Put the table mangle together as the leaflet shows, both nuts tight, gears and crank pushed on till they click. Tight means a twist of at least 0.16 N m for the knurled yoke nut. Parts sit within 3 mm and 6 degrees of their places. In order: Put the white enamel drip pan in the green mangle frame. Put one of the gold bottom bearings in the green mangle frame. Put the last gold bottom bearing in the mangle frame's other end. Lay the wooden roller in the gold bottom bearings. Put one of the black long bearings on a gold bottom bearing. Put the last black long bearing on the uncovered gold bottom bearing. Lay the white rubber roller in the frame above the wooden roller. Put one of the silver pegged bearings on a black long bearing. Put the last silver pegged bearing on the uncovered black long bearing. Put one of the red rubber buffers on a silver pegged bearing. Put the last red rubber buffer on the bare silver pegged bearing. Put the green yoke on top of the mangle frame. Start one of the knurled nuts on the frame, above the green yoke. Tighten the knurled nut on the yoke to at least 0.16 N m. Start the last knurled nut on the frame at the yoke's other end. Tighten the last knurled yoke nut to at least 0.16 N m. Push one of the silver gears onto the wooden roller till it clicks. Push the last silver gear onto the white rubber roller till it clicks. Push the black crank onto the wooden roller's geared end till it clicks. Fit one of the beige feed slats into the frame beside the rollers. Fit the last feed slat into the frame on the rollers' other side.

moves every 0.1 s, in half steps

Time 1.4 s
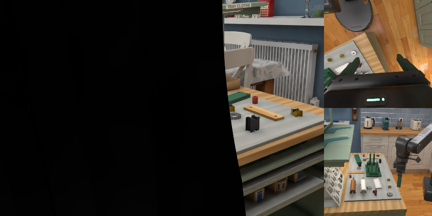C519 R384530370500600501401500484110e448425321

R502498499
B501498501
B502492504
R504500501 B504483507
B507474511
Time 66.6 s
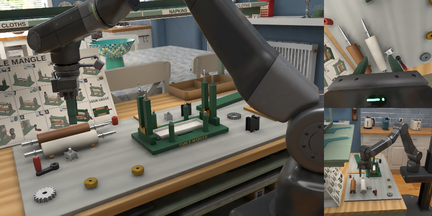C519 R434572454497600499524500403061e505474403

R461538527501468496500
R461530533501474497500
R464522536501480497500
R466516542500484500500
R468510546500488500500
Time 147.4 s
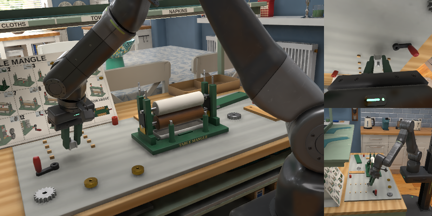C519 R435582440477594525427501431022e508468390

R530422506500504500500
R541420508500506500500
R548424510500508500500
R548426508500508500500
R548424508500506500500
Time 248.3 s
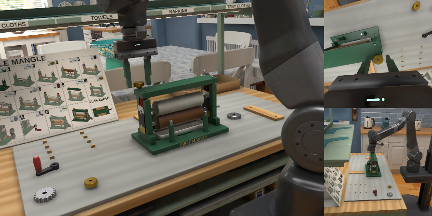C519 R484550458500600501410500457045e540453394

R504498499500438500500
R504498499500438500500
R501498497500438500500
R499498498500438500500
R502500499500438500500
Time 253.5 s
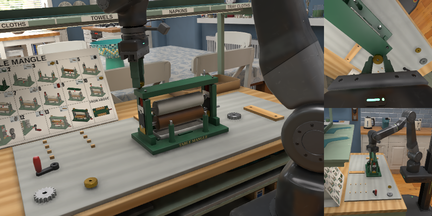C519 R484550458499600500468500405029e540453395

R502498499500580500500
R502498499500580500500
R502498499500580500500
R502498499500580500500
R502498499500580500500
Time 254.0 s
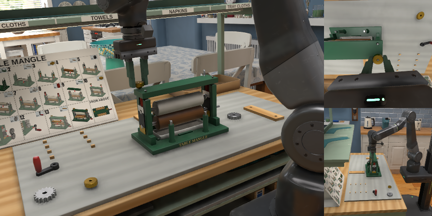C519 R484550457500600501412500452029e540453395

R502498499500580500500
R502498499500580500500
R502498499500580500500
R502498499500580500500
R502498499500580500500
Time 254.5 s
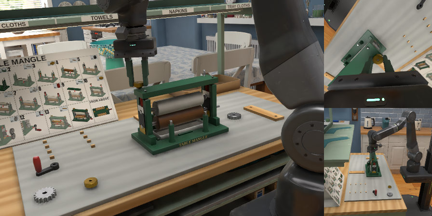C519 R484550457500600501403500525029e540453395

R502498499500580500500
R502498499500580500500
R502498499500580500500
R502498499500580500500
R502498499500580500500
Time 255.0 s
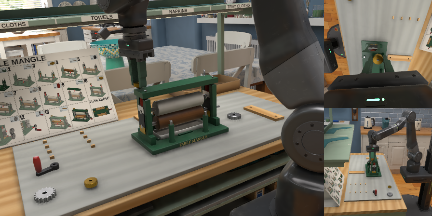C519 R484550457501600500446500584029e540453395

R502498499500580500500
R502498499500580500500
R502498499500564500500
R502498499500534500500
hold
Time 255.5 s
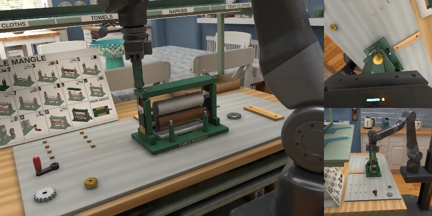C519 R484550457501600500502500600029e540453395

hold
R502498499500500500516
hold
hold
hold
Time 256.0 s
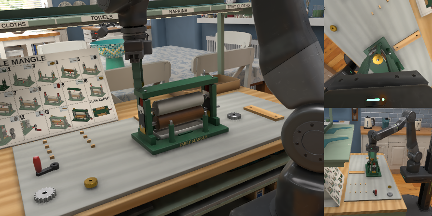C519 R484550457501600500503500600045e540453395

hold
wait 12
R502500499500488500500
R502500499500464500500
R502498499500446500500
R501498497500438500500
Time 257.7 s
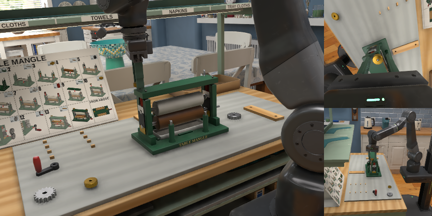C519 R484550457501600500474500597045e540453395

R501498497500438500500
R501498497500438500500
R502498499500438500500
R502500499500438500500
R502500499500438500500
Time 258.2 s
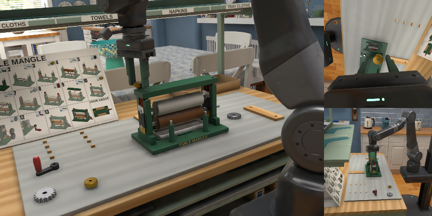C519 R484550457501600501425500566045e540453395

R502498499500438500500
R502498499500438500500
R502498499500438500500
R502500499500440500500
R502498499500440500500
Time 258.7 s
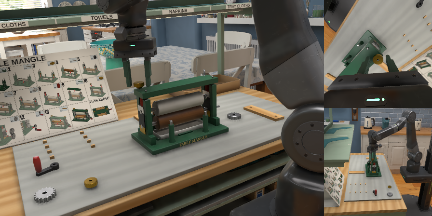C519 R484550457501600501401501515045e540453395

R502498499500438500500
R502498499500438500500
R502500499500438500500
R502500499500438500500
R502498499500438500500
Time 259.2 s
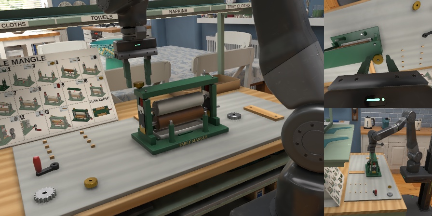C519 R484550458500600501409501458045e540453395

R502498499500438500500
R501498497500438500500
R501498497500438500500
R502498499500438500500
R502500499500438500500
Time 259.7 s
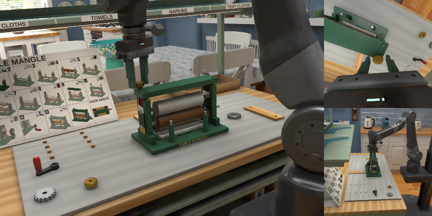C519 R484550458500600501448501415045e540453394

R502500499500440500500
R502498499500440500500
R502498499500438500500
R502498499500450500500
R502500499500474500500
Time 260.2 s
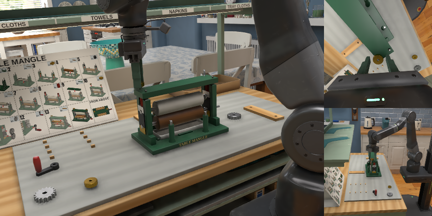C519 R484550458499600500496500400045e540453394

hold
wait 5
R501498497500500500497
hold
R502498499
hold
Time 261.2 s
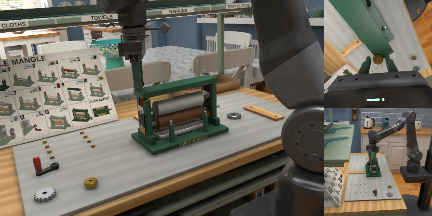C519 R484550458499600500497500400042e540453395

R502498499500500500497
hold
R502498499501500502497
hold
R504500499500500500497
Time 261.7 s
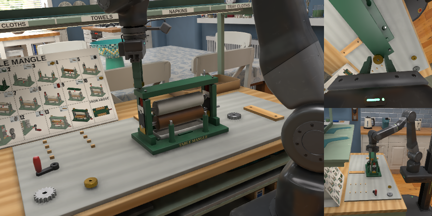C519 R484550458499600501497501400033e540453394

hold
R501498497500500500497
hold
R502498499500500500497
hold
R502500499500500500497
hold
hold
hold
hold
hold
hold
hold
hold
R502498499
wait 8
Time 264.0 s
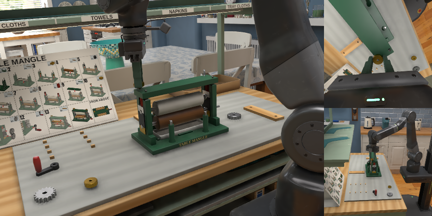C519 R484550458499600500497500400029e540453394

R502498499500516500500
R502498499500546500500
R502498499500570500500
R502498499500578500500
R502498499500580500500
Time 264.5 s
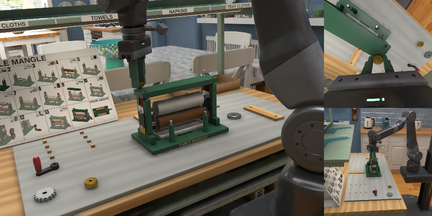C519 R484550457499600501454500411029e540453394

R502498499500580500500
R502498499500580500500
R502498499500580500500
R502498499501580502500
R502498499501580502500
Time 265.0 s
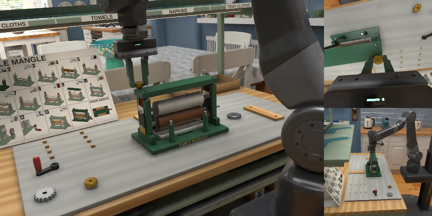C519 R484550457500600501406500466029e540453394

R502498499500580500500
R502498499500580500500
R502498499500580500500
R502498499500580500500
R502498499500580500500
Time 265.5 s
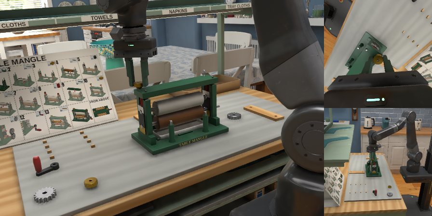C519 R484550457501600501408500539029e540453395

R502498499500580500500
R502498499500580500500
R502498499500580500500
R502498499500580500500
R502498499500580500500
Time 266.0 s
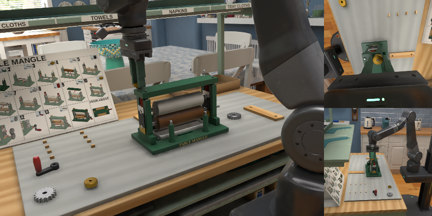C519 R484550457501600500459500591029e540453395

R502498499500580500500
R502498499500564500500
R502498499500534500500
hold
hold
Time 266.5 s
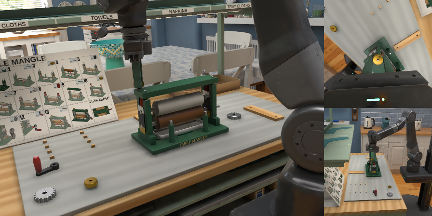C519 R483550457501600500503500600029e540453395

R502498499500500500516
hold
hold
hold
hold
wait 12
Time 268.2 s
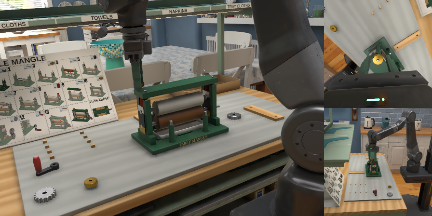C519 R483550457501600499503500600045e540453395

R502500499500488500500
R502500499500464500500
R502498499500446500500
R501498497500438500500
R501498497500438500500
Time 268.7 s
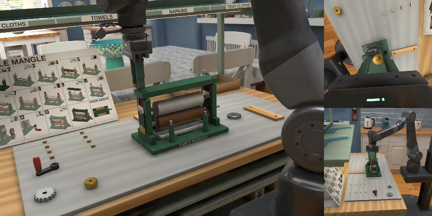C519 R483550457502600500463501593045e539453395

R504498499500438500500
R504498499500438500500
R502500499500438500500
R502500499500438500500
R502498499500438500500
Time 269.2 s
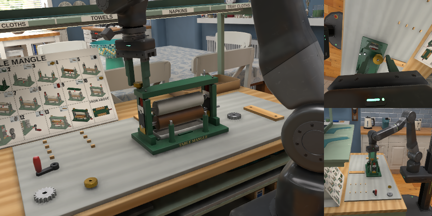C519 R484550457501600501418501557045e539453395

R502498499500438500500
R499498498500438500500
R501500497500438500500
R502498499500440500500
R503498501500440500500
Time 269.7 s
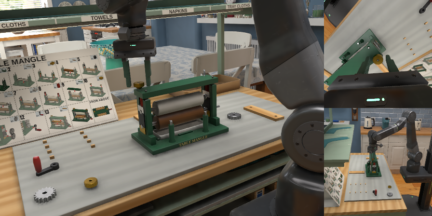C519 R484550457501600501400501504045e540453394

R502498499500438500500
R502500499500438500500
R502498499500438500500
R502498499500438500500
R502498499500438500500
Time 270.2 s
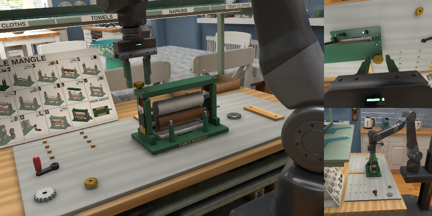C519 R484550457500600502415501448045e540453394

R501500497500438500500
R502500499500438500500
R502498499500438500500
R504498499500438500500
R502498499500438500500
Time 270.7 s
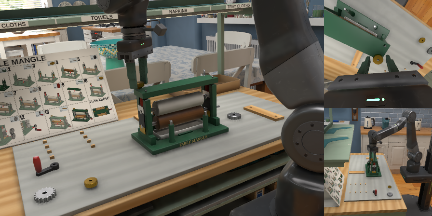C519 R484550457499600501458501409045e540453394

R502498499500440500500
R502500499500440500500
R502500499500450500500
R502498499500474500500
hold
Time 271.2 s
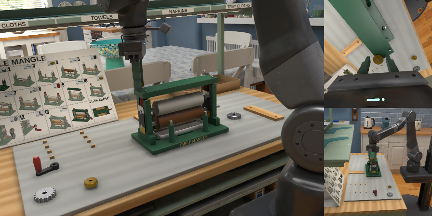C519 R484550458499600501497501400045e540453394

hold
hold
R501500497
hold
hold
hold
R502498499500500500497
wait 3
R502498499500500500497
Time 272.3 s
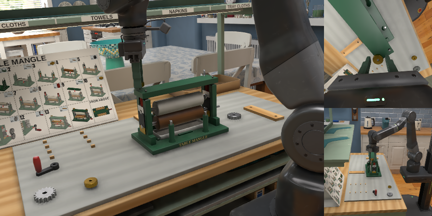C519 R484550458499600501496501400042e540453394

hold
R502500499501500502497
hold
R502498499500500500497
hold
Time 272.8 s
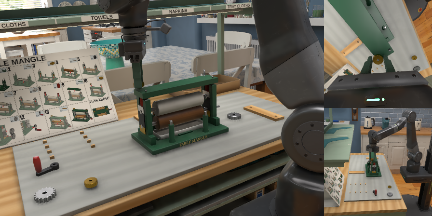C519 R484550458499600501496501400033e540453394

R501498497500500500497
hold
R502500499500500500497
hold
R502500499500500500497
hold
hold
hold
hold
hold
R502498499
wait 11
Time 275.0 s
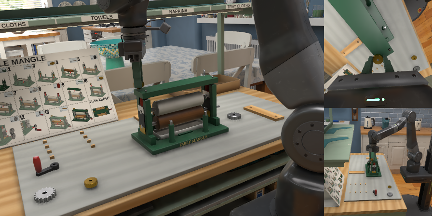C519 R484550458499600501496501400029e540453394

R502498499500514500500
R502498499500546500500
R502498499500570500500
R502498499500578500500
R502498499500580500500
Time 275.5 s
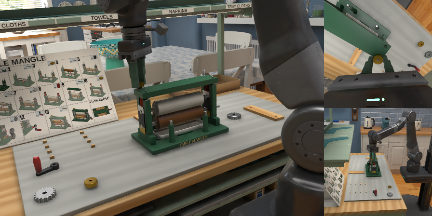C519 R484550458499600501454501411029e540453394

R502498499500580500500
R502498499500580500500
R502498499501580502500
R502498499501580502500
R502498499500580500500
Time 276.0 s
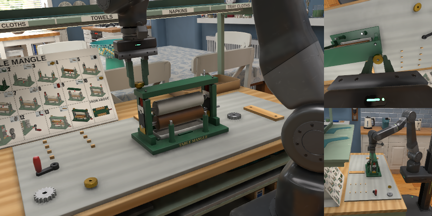C519 R484550457500600502406500467029e540453394

R502498499500580500500
R502498499500580500500
R502498499500580500500
R502498499500580500500
R502498499500580500500
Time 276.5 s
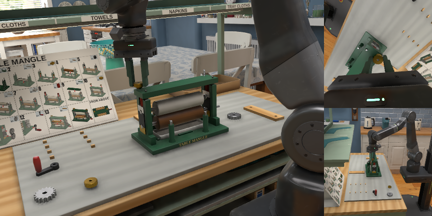C519 R484550457501600501408501540029e539453395

R502498499501580502500
R502498499501580502500
R502498499500580500500
R502498499500580500500
R502498499500580500500
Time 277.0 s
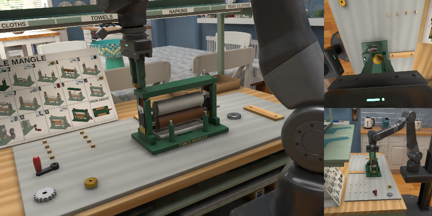C519 R484550457501600500460500592029e540453395

R502498499500580500500
R502498499500564500500
R502498499500534500500
hold
hold
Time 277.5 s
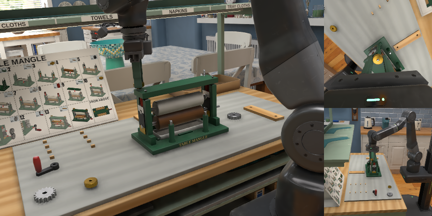C519 R484550457501600499504500600029e540453395

R502498499500500500516
hold
hold
hold
hold
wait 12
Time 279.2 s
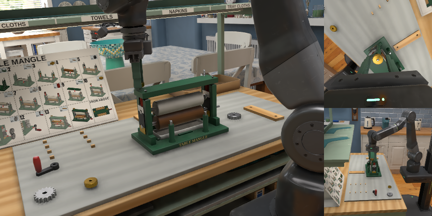C519 R484550457501600499504501600045e540453395

R502500499500488500500
R502500499500464500500
R502498499500446500500
R501498497500438500500
R501498497500438500500
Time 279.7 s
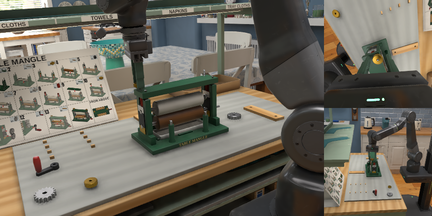C519 R484550457502600500469501595045e539453395

R502498499500438500500
R502498499500438500500
R502498499500438500500
R503500497500438500500
R504500499500438500500
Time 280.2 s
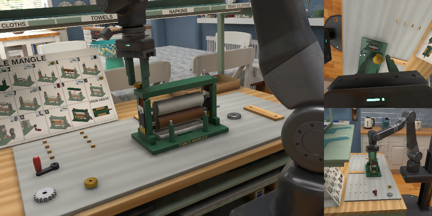C519 R484550457502600501422501562045e540453395

R502498499500438500500
R500498500500438500500
R502498499500438500500
R502500499500440500500
R502500499500440500500
